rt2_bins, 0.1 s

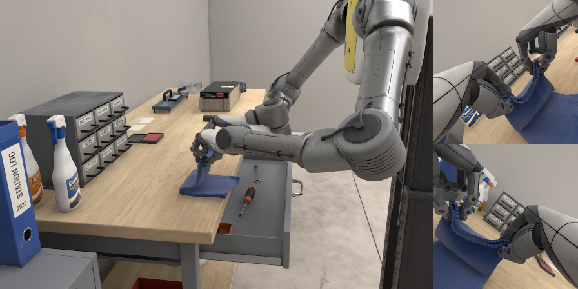R 542 76 267, 56 6 -83, 82 8 56, 3, tips 17 39 135, 26 58 136, 7 59 135, -11 43 70. L 537 193 267, 46 -32 -83, -69 47 -56, 4, tips 17 -40 135, 26 -60 135, 7 -60 135, -11 -44 71. Camera 282 1288 688, 18 -93 -32, -98 -18 -3

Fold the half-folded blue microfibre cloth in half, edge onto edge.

0 130 128 133 127 134 128 255 128 128 128 128 128 128 128 128 128 128 128 128 130 128 134 132 133 130 251 128 128 128 128 128 128 128 128 128 128 128 128
